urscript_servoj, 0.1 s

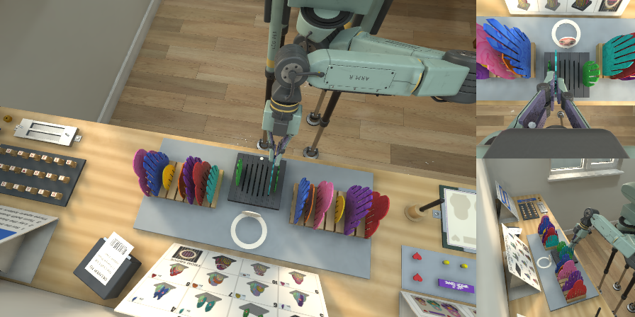R joints -64 107 60 141 82 91 97, 581 -60 972, 43 0 -90, 2 -100 1, 2. Torso joints 609. Camera 870 -55 1650, -36 -14 -92, -22 97 -6
servoj([-1.1158, 1.8658, 1.0507, 2.4678, 1.4276, 1.5829, 1.6894])
rq_move(250)
set_torso([0.609])

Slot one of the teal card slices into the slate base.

servoj([-1.1178, 1.8632, 1.0556, 2.4722, 1.4318, 1.5799, 1.6884])
rq_move(255)
